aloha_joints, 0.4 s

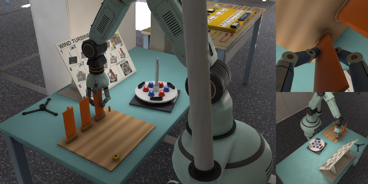R joints -2 20 118 0 33 2, 401 13 76, -1 0 -100, 100 1 -1, 9, tips 0 -12 146, 9 8 144, -10 8 145. Torso joints 230. Base. Camera -242 794 713, 44 -75 -50, -86 -50 0
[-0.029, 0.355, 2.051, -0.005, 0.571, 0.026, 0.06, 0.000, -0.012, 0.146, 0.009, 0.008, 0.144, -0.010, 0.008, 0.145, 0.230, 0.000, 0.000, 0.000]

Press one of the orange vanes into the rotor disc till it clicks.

[-0.029, 0.300, 2.041, -0.004, 0.634, 0.029, 0.00, 0.000, 0.003, 0.137, 0.003, -0.003, 0.139, 0.002, -0.006, 0.136, 0.230, 0.000, 0.000, 0.000]
